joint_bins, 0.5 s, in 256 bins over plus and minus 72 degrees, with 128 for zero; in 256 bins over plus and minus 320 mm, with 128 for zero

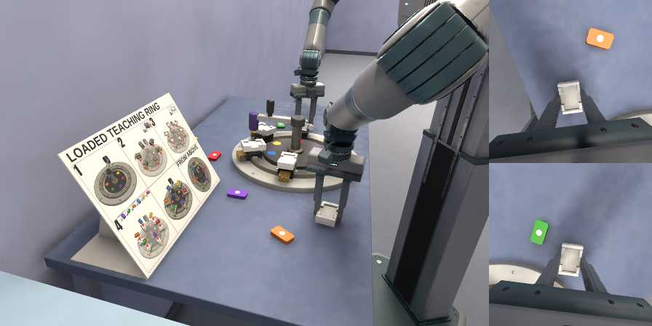R joints 17 78 -79 123 -144 52 -31, 242 -443 26, 0 0 -100, -100 -7 0, 47. L joints 68 32 -126 116 -133 60 -23, 382 162 21, 0 0 -100, 82 -57 0, 47. Torso joints 931. Base. Camera 730 850 546, -16 -87 -46, -98 17 1

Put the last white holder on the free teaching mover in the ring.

139 118 138 150 137 162 170 78 118 108 155 143 136 166 208 78 128 128 128 128
